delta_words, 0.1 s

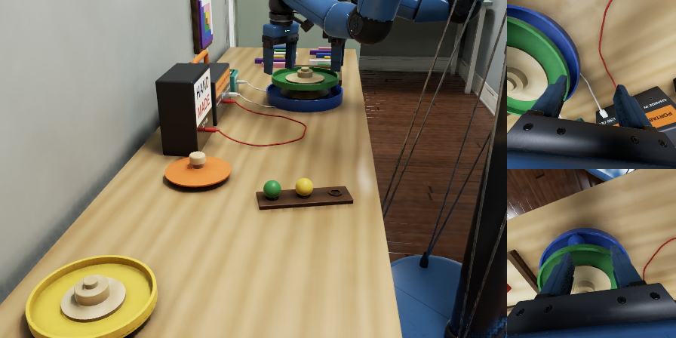R 245 364 1433, 0 100 0, -28 0 -96, 56. L 68 353 1371, -3 100 4, -77 0 -64, 72. Base. Camera 495, -1 44 90, 100 1 0

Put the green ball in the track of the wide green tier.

R near 1 tipaway 0 L near 1 tipaway 0 B486535539
